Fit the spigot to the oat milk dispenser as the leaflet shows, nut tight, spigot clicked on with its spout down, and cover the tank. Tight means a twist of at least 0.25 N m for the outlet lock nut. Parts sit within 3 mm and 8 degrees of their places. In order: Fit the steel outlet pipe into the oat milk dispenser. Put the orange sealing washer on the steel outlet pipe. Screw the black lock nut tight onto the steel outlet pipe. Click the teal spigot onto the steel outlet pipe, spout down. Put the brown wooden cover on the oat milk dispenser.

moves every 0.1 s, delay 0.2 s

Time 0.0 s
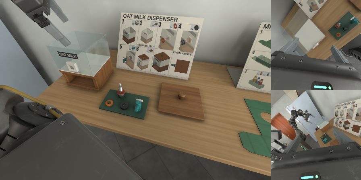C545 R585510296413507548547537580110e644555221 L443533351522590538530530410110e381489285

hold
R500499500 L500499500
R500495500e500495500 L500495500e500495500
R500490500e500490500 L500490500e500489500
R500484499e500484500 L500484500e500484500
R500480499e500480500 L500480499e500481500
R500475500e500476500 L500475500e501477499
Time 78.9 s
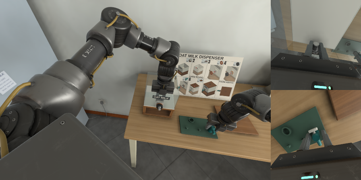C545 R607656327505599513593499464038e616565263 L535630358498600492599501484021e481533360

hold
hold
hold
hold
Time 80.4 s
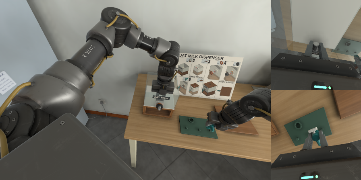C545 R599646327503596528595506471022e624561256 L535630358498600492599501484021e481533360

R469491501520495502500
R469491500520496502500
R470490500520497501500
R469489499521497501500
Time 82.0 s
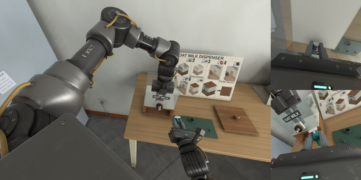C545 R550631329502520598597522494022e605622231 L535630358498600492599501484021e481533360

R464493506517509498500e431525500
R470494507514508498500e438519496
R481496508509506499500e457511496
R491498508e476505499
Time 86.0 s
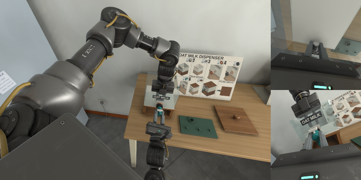C545 R532628340519486597597520484022e566636235 L535630358498600492599501484021e481533360

hold
R500499500
R500500498 L500497500
R499500492 L500491500
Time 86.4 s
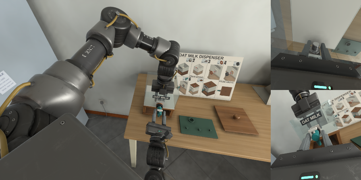C545 R532628339519486597597520484037e566636234 L535630358498600492599501484034e481533360

R499502484500501500517 L500480500
R501503476 L500468500
R510504473498502500500 L501457501
R526503477495504501500 L501452501
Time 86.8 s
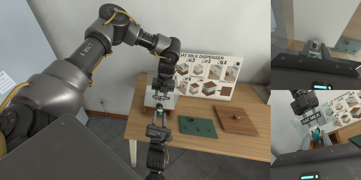C545 R532628335520486597596520483041e566637232 L535625358498600492599500484034e480531360

R543502484492506502500e521505476 L500453502501501500500
R554501489491507502500 L496460504502503498500
R558501491490507502500 L491469506504507496500
R560501493490507502500 L485479508507511493500
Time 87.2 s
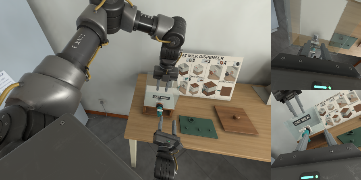C545 R544630327526494596595520476054e571639224 L534607359499600493599500483034e477520358

R559501496490507502500 L481487510509513491500e460487502
R561503500489508502500 L479490511510514490500e455491503
R561504502489508503500 L479490511510515490500
R561505503489507503500e539481502 L479490510510515490500
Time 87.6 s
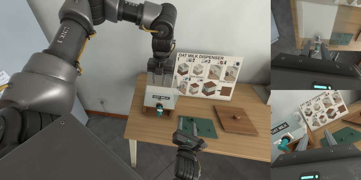C545 R567630325535509593592518464054e584637218 L528599362509600503594493468034e465513358

R561506503489507502500e542477503 L479490510511515489500
R562506503489507502500e541476502 L479490510511514489500
R561506503489508503500e536477497 L479490510510515490500
R560505503489507503500 L479490510510515490500
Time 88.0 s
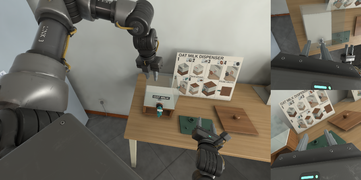C545 R592632326543524587587515453054e599630219 L520595366525596514584486447034e446513358

R560505505488507502500 L480491510510515490500
R561508507488507502500 L479494509511514489500
R558510510489507502500 L479495509510514490500
R556514513489507503500 L478496509510515490500
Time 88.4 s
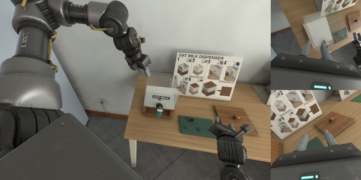C545 R616635328551538577581509442054e613621217 L512591370542589520569484429034e425518357

R550515515489507503500e493501516 L478497509510515490500
R544515514491506503500 L477498509511515489500
R532511511493504502500 L477497509510515489500
R518505507 L477496508510515489500
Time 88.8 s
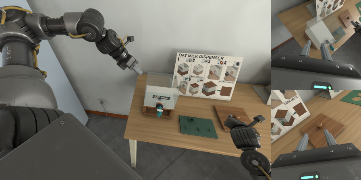C545 R639640333557550565574503433054e615618219 L503589374558578522550487415034e404530352

R506502503 L478497508510515490500
L479497507510514490500
L481497506509513491500
R499500500499500500500 L485498505507509493500
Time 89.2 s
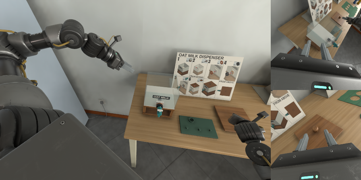C545 R646642335558554561572501431054e614618224 L494588377573566518530493405034e387544342

L491499503505506496500
R500500501500500500500 L497499501
hold
L500500500500500500500
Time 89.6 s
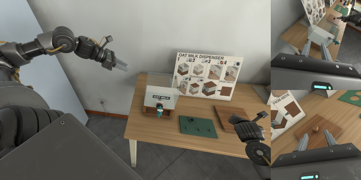C545 R646642335558554561572500431054e614618224 L489587379580558515518500402034e380551335

hold
R500500500500500500491
R501503502
R504507506
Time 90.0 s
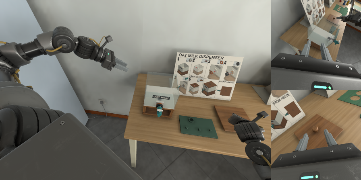C545 R646642335558554561572500431054e614618224 L489587379580558515518500402034e380551335

R509514513
R514520519499499500500
R516522521
R516520520
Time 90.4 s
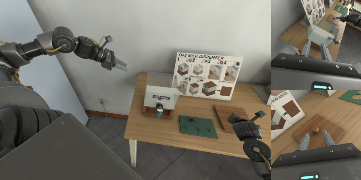C545 R648646339558554561572500431045e613617227 L489587379580558515518500402034e380552335

R513514515
R508509509
R504503504
R501501502
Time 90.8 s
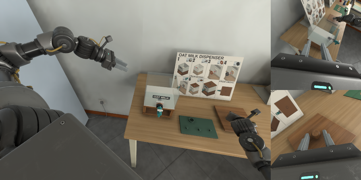C545 R654653346558555561573500431045e610614236 L489587379580558515518500402034e380551335

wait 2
R500500500500500500460
R500500500500500500460
R500500500500500500460
hold
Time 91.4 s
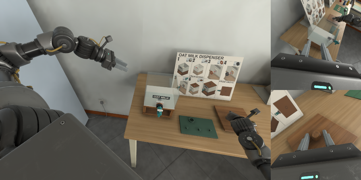C545 R655654347557555561573500432045e609613238 L489587379580558515518500402034e380551335

R500500499500500500470
hold
hold
hold
hold
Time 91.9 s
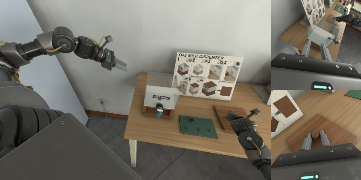C545 R655654347557555561573500432029e610614238 L489587379580558515518500402034e380551335

hold
R500495500
R500489500
R495477501501498500500
R488468503501495500500e506499493
R475461505501489500500e506500491
R465459507500484500500e505501492
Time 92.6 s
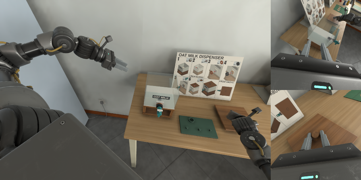C545 R654650347557555561573500432029e611613236 L489587379580558515518500402034e380551335

R458457509500480499500
R455457510501479499500
R454457510501479500500
R453457510500479501500
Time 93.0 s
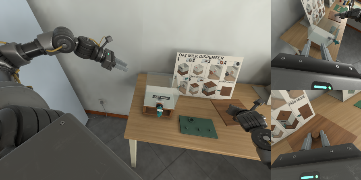C545 R642635349544555571585500448029e613613234 L489587379580558515518500402034e380551335

R452456510500479500500
R453457509500479500500
R452456509501478500500e495482527
R452457508500478501500
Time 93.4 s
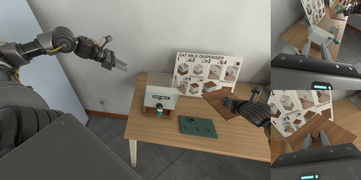C545 R623618353522555581597500474029e612611238 L489587379580558515518500402034e380551335

R451460509500479500500
R449463510500479500500
R445475512500479500500
R442486513500479501500e484484525
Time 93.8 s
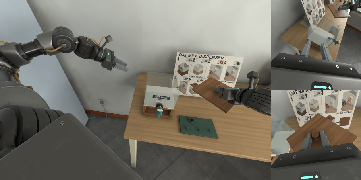C545 R605602357498554584600500503029e611602249 L489587379580558515518500402034e380551335

R440494515500479501500
R438497516501478500500
R439499516501479500500
R438500515500479500500
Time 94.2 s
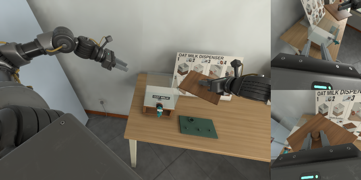C545 R582596362473555579595500532029e605595259 L489587379580558515518500402034e380551335

R439499515500480500500
R441500514500480500500
R448501512500484500500
R457502510500489500500
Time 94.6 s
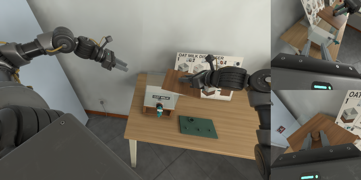C545 R558596369452555568582500558029e597588269 L489587379580558515518500402034e380551335

R469503508501495500500
R479503506
R489502503
R495500501
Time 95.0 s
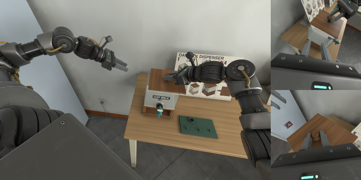C545 R540597373441555559571500571029e588581276 L489588379580558515518500402034e380551335

R499500500
hold
hold
hold
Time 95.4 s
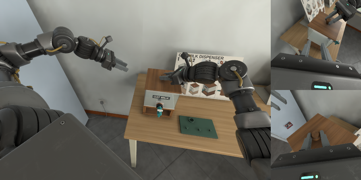C545 R536598374441554560571499571029e586581277 L489587379580558515518500402034e380551335

hold
hold
R500498499
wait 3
R500499499499499500500
R500501499497499499500
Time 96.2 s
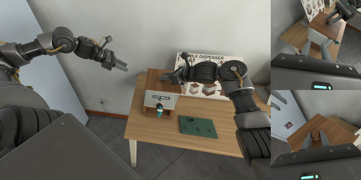C545 R536598374441554560571499571029e586581277 L489587379580558515518500402034e380551335

R500502498495499498500e501483505
R500504499
R500504499
R500504500500500500500
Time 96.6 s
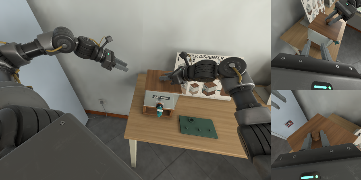C545 R536599374441558556570502572029e585578278 L489588379580558515518500402034e380552335

R499501501
R498500502
R498500502
R499501501501500500500
